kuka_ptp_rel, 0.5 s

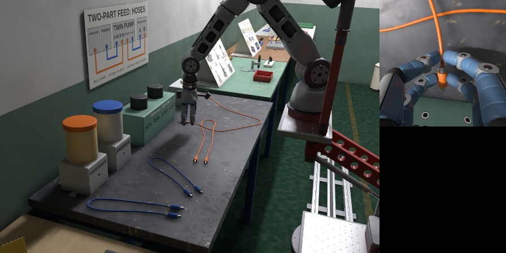R joints -24 37 110 1 33 -79, 749 216 58, -1 0 -100, -21 98 0, 2, tips 18 -10 146, 18 8 145, -18 12 147, -18 -14 147. Torso joints 430. Base. Camera 280 1584 654, 29 -87 -39, -94 -33 4

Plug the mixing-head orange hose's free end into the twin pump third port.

PTP_REL {A1 2.67, A2 3.09, A3 -6.62, A4 0.26, A5 3.81, A6 6.74}
GRIP(0.0)
SET_thumb({thumb_x 0.0, thumb_y -2.2, thumb_z 0.0})
SET_index({index_x 0.0, index_y 2.2, index_z 1.0})
SET_middle({middle_x 0.0, middle_y 3.4, middle_z 0.5})
SET_ring({ring_x 0.0, ring_y -3.1, ring_z 1.1})
